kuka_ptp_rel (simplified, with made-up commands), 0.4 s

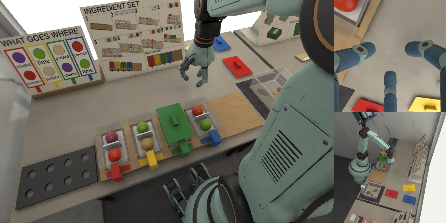R joints 19 -2 112 5 60 -13, 354 -117 114, 1 1 -100, 99 -14 0, 44, tips 0 -30 147, 26 15 146, -26 15 146. Torso joints 180. Base. Head -29 57. Camera 39 177 528, 47 -26 -84, -48 -88 0

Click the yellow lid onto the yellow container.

PTP_REL {A1 0.82, A2 5.18, A3 -1.73, A4 0.10, A5 -3.39, A6 -1.62}
GRIP(44.3)
